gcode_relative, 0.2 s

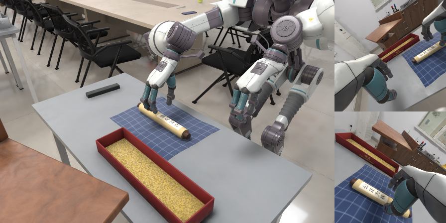R 793 -55 863, 0 -1 -100, 100 0 0, 53, tips 21 21 153, 30 95 154, 6 94 155. L 683 224 918, 0 0 -100, -100 0 0, 41, tips 22 -27 153, 30 -89 155, 6 -89 154. Base. Camera 1303 580 1363, -54 -64 -55, -76 65 -2

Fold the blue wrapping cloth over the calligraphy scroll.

T1 G91 G1 X-9.7 Y-11.2 Z1.5 A-0.1 B0.0 C-0.5 S45.1
T1 M100 (thumb) 0.0 1.0 0.0
T1 M100 (index) 0.0 -1.0 0.0
T1 M100 (middle) 0.0 -2.6 0.0
T2 G91 G1 X1.4 Y-17.4 Z-5.4 A0.0 B0.0 C0.0 S39.4
T2 M100 (thumb) 0.1 1.9 0.4
